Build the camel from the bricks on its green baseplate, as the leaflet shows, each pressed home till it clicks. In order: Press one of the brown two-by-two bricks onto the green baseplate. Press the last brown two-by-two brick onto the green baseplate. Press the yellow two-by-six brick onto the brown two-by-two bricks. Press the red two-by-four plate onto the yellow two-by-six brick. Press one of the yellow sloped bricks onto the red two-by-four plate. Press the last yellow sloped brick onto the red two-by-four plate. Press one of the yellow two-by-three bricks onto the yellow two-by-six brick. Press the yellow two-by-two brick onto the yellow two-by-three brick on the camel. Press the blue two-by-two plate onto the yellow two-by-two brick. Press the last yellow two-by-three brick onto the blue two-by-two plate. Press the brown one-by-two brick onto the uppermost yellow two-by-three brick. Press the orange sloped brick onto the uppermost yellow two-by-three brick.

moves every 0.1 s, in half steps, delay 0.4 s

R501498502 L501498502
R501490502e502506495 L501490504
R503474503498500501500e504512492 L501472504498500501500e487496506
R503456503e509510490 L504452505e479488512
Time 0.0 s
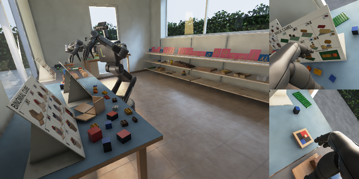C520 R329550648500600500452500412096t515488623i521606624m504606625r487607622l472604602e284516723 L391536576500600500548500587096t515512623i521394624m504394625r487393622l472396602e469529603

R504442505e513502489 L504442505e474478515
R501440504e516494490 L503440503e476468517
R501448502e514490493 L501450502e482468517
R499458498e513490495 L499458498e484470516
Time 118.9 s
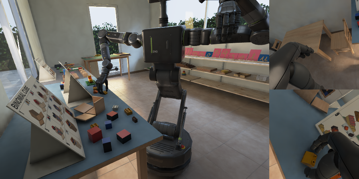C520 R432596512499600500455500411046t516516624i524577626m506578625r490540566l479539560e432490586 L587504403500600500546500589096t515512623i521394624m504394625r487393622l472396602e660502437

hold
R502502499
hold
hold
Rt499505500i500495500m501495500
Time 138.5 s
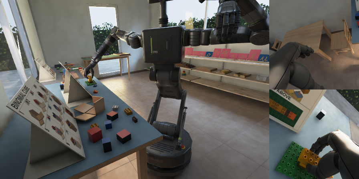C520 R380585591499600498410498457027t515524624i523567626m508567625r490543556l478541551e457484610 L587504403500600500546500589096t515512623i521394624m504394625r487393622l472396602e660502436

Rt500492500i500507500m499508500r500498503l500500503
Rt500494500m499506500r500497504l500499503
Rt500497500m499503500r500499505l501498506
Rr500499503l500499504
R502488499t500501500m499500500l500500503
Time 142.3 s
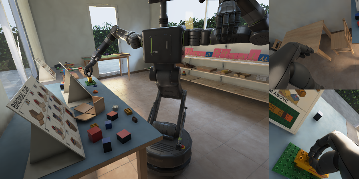C520 R379581592497600499409497458000t516543622i523554623m506555623r490541557l478542552e458481610 L587504403500600500546500589096t515512623i521394624m504394625r487393622l472396602e660502436

R499500498t500492502i500506501m500504501e487486486
R499480498t500485501i500507499m500511500e496476489
R501458496t500478500i500511499m500514500e506460487
R509440482501500504500t500482499i500514499m500515500e521450493
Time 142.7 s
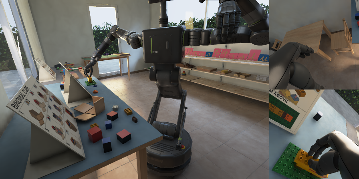C520 R379581592498600499409498458006t515538624i524561626m506558625r490540566l479539559e457480608 L587504403500600500546500589096t515512623i521394624m504394625r487393622l472396602e660503436

R524440460503498508500t500491500e530448494
R541452427503498509500t500498500e535450497
R554468399503496508500t500501500i500501500
R559484383
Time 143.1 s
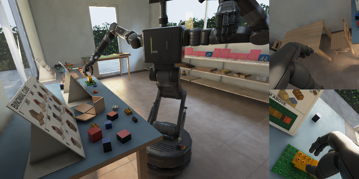C520 R380575591497600500409497458040t515518624i524572625m506572625r490540566l479539559e457473606 L587504403500600500546500589096t515512623i521394624m504394625r487393622l472396602e660502437

R561492380501496502500t500501500
R559500376498496501500
R560502374497496499500
R562504373497496499500e464496470
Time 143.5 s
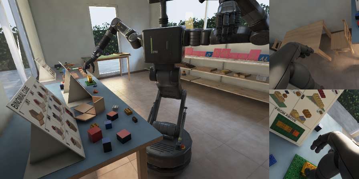C520 R389568574492600502410493457046t515516624i524577625m506577625r490540566l479539559e462464605 L587504403500600500546500589096t515512623i521394624m504394625r487393622l472396602e660502436

R562502373497496499500
R562500371497496497500
R560500372497496497500
R559500374499496496500
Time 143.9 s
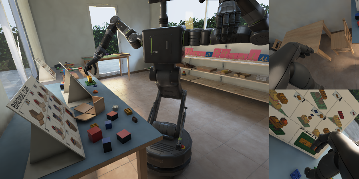C520 R400568550492600501411493455046t515516624i524577625m506577625r490540566l479539559e458462600 L587504403500600500546500589096t515512623i521394624m504394625r487393622l472396602e660502436

R558502372499496498500
R554502367499496498500
R549502365497496499500
R545504366499496496500
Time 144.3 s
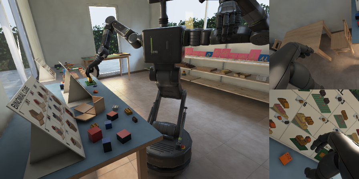C520 R412568525493600499412494453046t515516624i524577625m506577625r490540566l479539559e447466593 L587504403500600500546500589096t515512623i521394624m504394625r487393622l472396602e660502437

R544506369499496498500
R544506369499496498500
R543502365499496498500e473706384
R540500364499496498500
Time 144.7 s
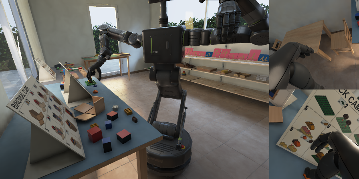C520 R421569500495600498413495450046t515516624i524577625m506577625r490540566l479539559e431487583 L587504403500600500546500589096t515512623i521394624m504394625r487393622l472396602e660502437

R539500360499496498500
R537502361499496498500
R534502359500496500500
R530500365500496500500
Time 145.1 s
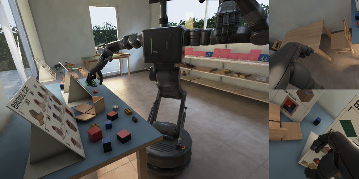C520 R429569474497600498415496448046t515516624i524577625m506577625r490540566l479539559e424525563 L587504403500600500546500589096t515512623i521394624m504394625r487393622l472396602e660502437

R525502369500496500500
R521502370500496500500e539508379
R521504368500496500500e542496382
R517506365497496499500
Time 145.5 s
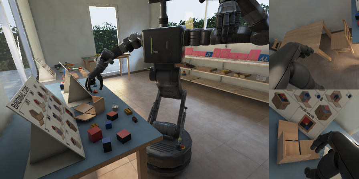C520 R435570447498600499416498446046t515516624i524577625m506577625r490540566l479539559e429541533 L587505402500600500546500589096t515512623i521394624m504394625r487393622l472396602e660502437

R516514366499496498500
R512528369
R514542373502498499500
R509558404500498500500
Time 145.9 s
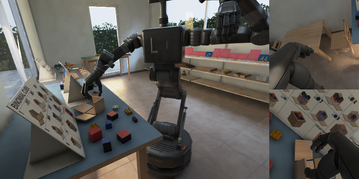C520 R439571420499600500418499443046t515516624i524577625m506577625r490540566l479539559e438542509 L587505402500600500546500589096t515512623i521394624m504394625r487393622l472396602e660502437

R505566441
R497560480
R494540496
R494520502
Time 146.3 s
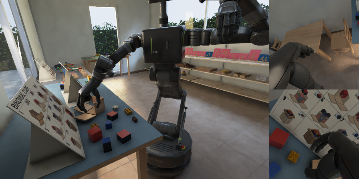C520 R442578396500600503419502442046t515516624i524577625m506577625r490540566l479539559e452538488 L587505402500600500546500589096t515512623i521394624m504394625r487393622l472396602e660502437

R497508503
hold
hold
hold
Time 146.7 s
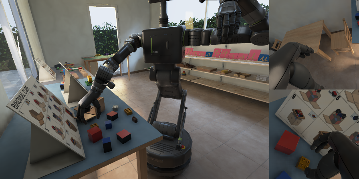C520 R442587393500600502419501442046t515516624i524577625m506577625r490540566l479539559e455541487 L587505402500600500546500589096t515512623i521394624m504394625r487393622l472396602e660502436

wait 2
R498498505
hold
R498498505
hold
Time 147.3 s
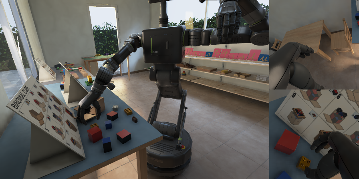C520 R442587393500600501419500442046t515516624i524577625m506577625r490540566l479539559e455541487 L587505402500600500546500589096t515512623i521394624m504394625r487393622l472396602e660502437

hold
hold
R504502505499498498500
R506506506
R509514508
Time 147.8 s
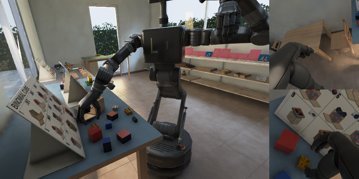C520 R442587393500600501419500442046t515516624i524577625m506577625r490540566l479539559e455541488 L587505402500600500546500589096t515512623i521394624m504394625r487393622l472396602e660502437

R508518506
R508526504
R503526503
R501522502498498501500
R496516501
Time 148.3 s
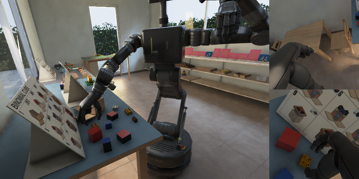C520 R443590394500600501419501441046t515516624i524577625m506577625r490540566l479539559e455543489 L587505402500600500546500589096t515512623i521394624m504394625r487393622l472396602e660502437

R497510503
R499506503
R501502502
hold
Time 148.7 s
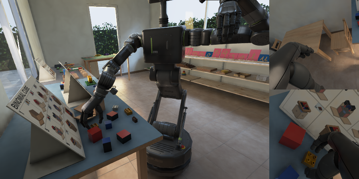C520 R444594394500600500420500440046t515516624i524577625m506577625r490540566l479539559e456545489 L587505402500600500546500589096t515512623i521394624m504394625r487393622l472396602e660502437

hold
hold
Rt500505500i500496500m500495500
hold
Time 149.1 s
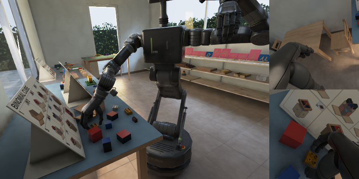C520 R444596394500600500420500440046t515516624i524577625m506577625r490540566l479539559e456545489 L587505402500600500546500589096t515512623i521394624m504394625r487393622l472396602e660502437

Rt500505500i500496500m500495500
Rt500504500i500496500m500495500
Rt500504500i500496500m500495500
Rt500504500i500496500m500495500
Rt500504500i500496500m500495500
Rt500499500i500496500m500499500
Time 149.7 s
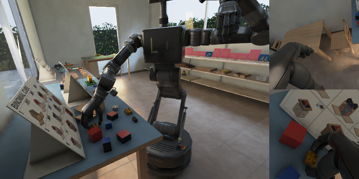C520 R444596394500600500420500440036t515521624i524573625m506572625r490540566l479539559e456545489 L587505402500600500546500589096t515512623i521394624m504394625r487393622l472396602e660502437

R499490503t500502499i499500500m500499499
R499476503t501516496i499495499m500493497r500500498l500500499
R497454503t503531490i498489496m499486494r500500497l500500497
R497436503t504537485i498482494m499481492
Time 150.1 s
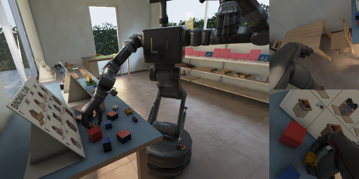C520 R444596394500600500420500440029t515524625i524568625m506567626r490540566l479539559e456545489 L587505402500600500546500589096t515512623i521394624m504394625r487393622l472396602e660502437

R494412508r500500497l501500497
R491390518500502500500i498482494r500500497
R483384544l501501498e455466517
R474398572502502499500r500500497l500500498e441476543
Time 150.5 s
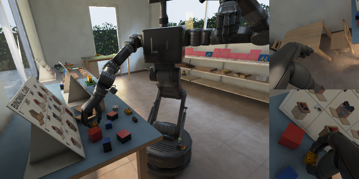C520 R443590394500600500420500440026t515526624i523568625m506567625r490540564l479539558e454543489 L587505402500600500546500589096t515512623i521394624m504394625r487393622l472396602e660502437

R465426603502502499500e433492569
R461454621502504499500r499500497l500500498e433506588
R460478630
R460494632502504499500
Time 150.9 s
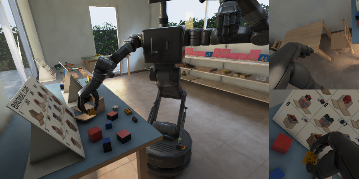C520 R441570399499600500419499441025t516527624i523568625m506567625r491540561l480540555e446538493 L587505402500600500546500589096t515512623i521394624m504394625r487393622l472396602e660502437

R459502632502504499500t503535486r500501499l500501499
R457504635501504497500
R455504636501504497500
R457504633502504499500r500501499l500501499e465470639
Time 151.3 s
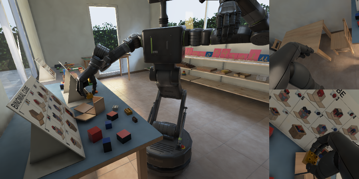C520 R434562422499600500418499443025t516527624i523568625m506567625r490540558l479540553e434539512 L587505402500600500546500589096t515512623i521394624m504394625r487393622l472396602e660502437

R455504634502504499500
R454502632502504499500
R455502629502504499500t502535485r500502499
R459502622502504499500
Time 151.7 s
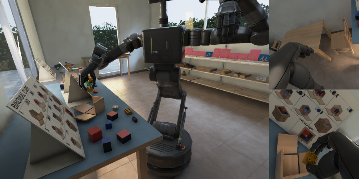C520 R427562448500600500417500445025t516527624i523568625m506567625r490541557l479541552e427538538 L587505402500600500546500589096t515512623i521394624m504394625r487393622l472396602e660502437

R460502619500504500500
R462502617e528294607
R460500617502504499500e546290579
R455500623e564322558
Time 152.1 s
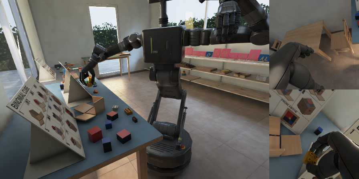C520 R418563473499600501415500447025t515527624i523568625m506567625r490542556l478542551e425521567 L587505402500600500546500589096t515512623i521394624m504394625r487393622l472396602e660502437

R455502627502504499500
R453502630500504500500
R455502629500504500500
R457502629500504500500
